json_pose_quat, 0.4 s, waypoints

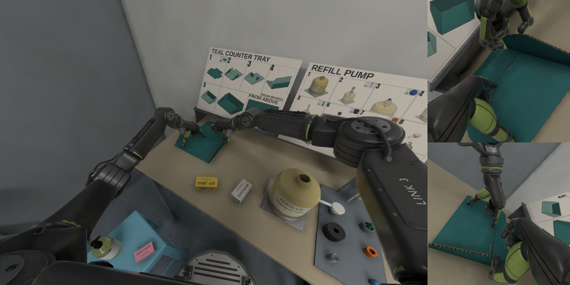R 607 53 861, 10 13 -99, 57 80 17, 25, tips 16 21 105, 16 78 107, 6 44 75, -10 41 66, -21 39 60. L 622 192 812, 1 1 -100, -72 70 0, 74, tips 14 13 123, 16 -108 123, 6 -43 74, -10 -40 67, -21 -39 60. Base. Head 8 45. Camera 100 11 1339, 70 10 -71, 14 -99 0
{"right": {"position": [0.607, 0.053, 0.861], "rotation": [0.028, 0.303, 0.949, 0.079], "gripper": 0.025, "thumb": [0.016, 0.021, 0.105], "index": [0.016, 0.078, 0.107], "middle": [0.006, 0.044, 0.075], "ring": [-0.010, 0.041, 0.066], "little": [-0.021, 0.039, 0.060]}, "left": {"position": [0.622, 0.192, 0.812], "rotation": [0.006, -0.389, 0.921, 0.002], "gripper": 0.074, "thumb": [0.014, 0.013, 0.123], "index": [0.016, -0.108, 0.123], "middle": [0.006, -0.043, 0.074], "ring": [-0.010, -0.040, 0.067], "little": [-0.021, -0.039, 0.060]}, "base": [0.000, 0.000, 0.000], "head": [0.138, 0.786]}

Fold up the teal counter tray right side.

{"right": {"position": [0.621, 0.086, 0.848], "rotation": [0.034, 0.303, 0.948, 0.093], "gripper": 0.030, "thumb": [0.018, 0.014, 0.106], "middle": [0.006, 0.043, 0.075]}, "left": {"position": [0.618, 0.190, 0.798], "rotation": [0.002, -0.391, 0.921, -0.001], "gripper": 0.059, "thumb": [0.020, 0.001, 0.126], "index": [0.018, -0.104, 0.124], "middle": [0.006, -0.044, 0.075]}, "head": [0.136, 0.786]}
